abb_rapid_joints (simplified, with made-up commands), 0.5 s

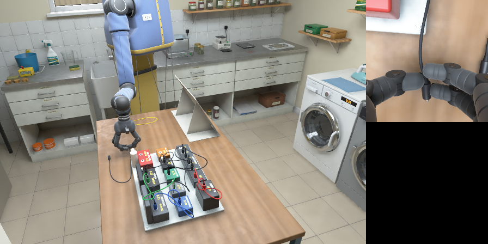R joints 18 9 33 91 -18 -106 96, 712 -617 34, 5 -8 -100, -38 -92 6, 2, tips 0 -15 158, 15 4 159, -15 14 160. Torso joints 947. Base. Camera 1840 -1127 871, -68 55 -50, 64 77 -3
MoveAbsJ [17.9,8.6,32.6,91.0,-18.4,-106.1,96.1], v10, fine, tool0;
g_MoveTo 1.6;
Set_thumb [0.0,-15.1,157.7];
Set_index [15.2,3.7,158.9];
Set_middle [-15.2,14.4,160.2];
Set_torso [946.6];
Set_base [0.0,0.0,0.0];

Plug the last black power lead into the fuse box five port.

MoveAbsJ [6.9,20.4,15.8,105.0,-19.5,-90.3,110.2], v200, fine, tool0;
g_MoveTo 0.0;
Set_thumb [0.0,-2.1,150.6];
Set_index [15.2,-5.8,153.6];
Set_middle [-15.2,1.4,154.0];
Set_torso [945.4];
Set_base [0.1,0.0,0.0];
